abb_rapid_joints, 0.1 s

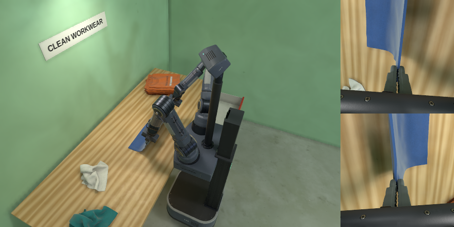R joints 59 25 59 136 -83 37 -28, 369 -250 960, 32 1 -95, 95 1 32, 3. L joints -26 23 -15 137 -71 18 -13, 368 159 960, 32 0 -95, -95 -1 -32, 3. Torso joints 581. Base. Camera -221 1014 2184, 32 -66 -68, -91 -42 -1
T_ROB_R: MoveAbsJ [59.2,25.1,58.7,136.1,-83.3,37.3,-27.8], vmax, fine, tool0;
T_ROB_R: g_MoveTo 2.8;
T_ROB_L: MoveAbsJ [-26.1,22.6,-15.1,136.7,-70.7,18.0,-12.7], vmax, fine, tool0;
T_ROB_L: g_MoveTo 2.5;
Set_torso [580.7];
Set_base [0.0,0.0,0.0];

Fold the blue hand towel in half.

T_ROB_R: MoveAbsJ [60.5,25.6,58.0,139.6,-89.1,36.8,-22.8], vmax, fine, tool0;
T_ROB_R: g_MoveTo 0.0;
T_ROB_L: MoveAbsJ [-30.3,24.3,-19.5,140.3,-81.2,15.4,-0.4], vmax, fine, tool0;
T_ROB_L: g_MoveTo 0.0;
Set_torso [579.7];
Set_base [0.0,-0.2,0.0];
